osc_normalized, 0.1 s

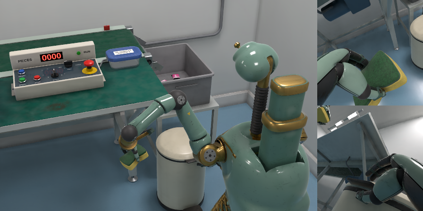R 334 97 354, 35 91 -23, 23 15 96, 34, tips 13 16 104, 18 63 105, 3 62 105. L 178 436 587, -3 -30 -95, -93 -35 14, 39, tips 12 -12 105, 18 -63 106, 4 -63 106. Camera -1013 708 1602, 80 -25 -54, -30 -95 -1

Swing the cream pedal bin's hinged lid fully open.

[0.000, 0.000, 0.000, 0.000, 0.000, 0.000, 0.72, 0.000, 0.025, 0.000, 0.000, -0.025, 0.000, 0.000, -0.025, 0.000, 0.000, 0.000, 0.000, 0.000, 0.000, 0.000, 0.41, 0.000, 0.000, 0.000, 0.000, 0.000, 0.000, 0.000, 0.000, 0.000]
